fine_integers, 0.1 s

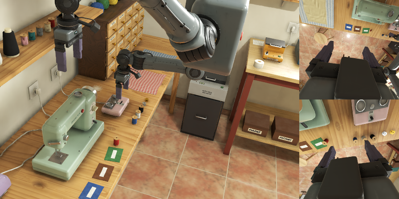R 426 -200 981, 0 0 -100, 0 -100 0, 94. L 436 310 1412, 0 0 -100, 0 -100 0, 94. Base. Camera -60 1157 1940, 19 -80 -57, -95 -30 9
42639,-20044,98143,-31411,-2,3,9400,43561,30972,141191,31415,-3,-6,9400,0,0,0

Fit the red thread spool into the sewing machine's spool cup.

41613,-21142,98243,-31422,4,3,9400,43585,30943,141193,31419,-7,2,9400,1052,993,3
